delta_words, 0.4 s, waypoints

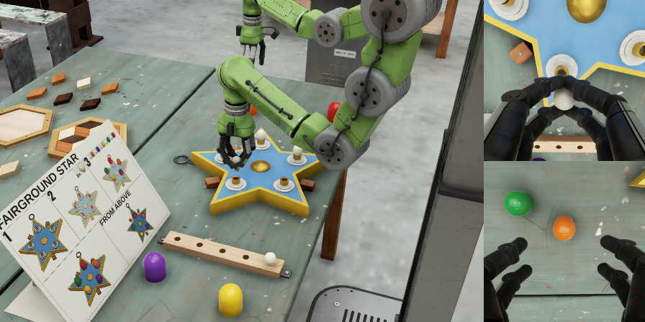R 34 766 1662, 0 100 0, -34 0 -94, 82, tips 18 -49 147, 18 49 147, -18 49 147, -18 -49 147. L -13 814 1179, 0 100 -1, 94 0 -35, 0, tips 18 4 147, 18 -6 147, -18 -4 146, -18 6 146. Base. Camera 941, 0 57 82, 100 0 0

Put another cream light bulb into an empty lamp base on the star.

R right 0 tipaway 0 open 1t500500500i500500500m500500500r500500500 L left 1 down 24 away 8 tipaway 1 ccw 3t500484492i500524487m500521488r500480489 B500500500
